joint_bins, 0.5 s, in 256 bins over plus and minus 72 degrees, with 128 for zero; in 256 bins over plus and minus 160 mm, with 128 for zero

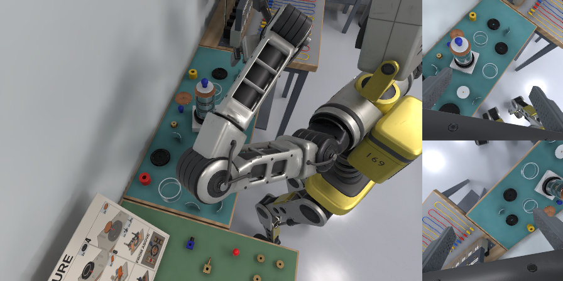R joints 140 20 -96 70 -48 115 -123, 391 -103 478, 0 0 -100, 0 100 0, 110. L joints 147 65 -85 128 -56 88 -139, 292 169 426, 50 -32 -80, -54 -84 0, 110. Torso joints 443. Base. Camera -28 607 867, 41 -36 -84, -67 -75 -1

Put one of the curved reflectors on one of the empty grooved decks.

128 128 128 128 128 128 128 255 128 128 128 128 128 128 128 255 128 129 128 150
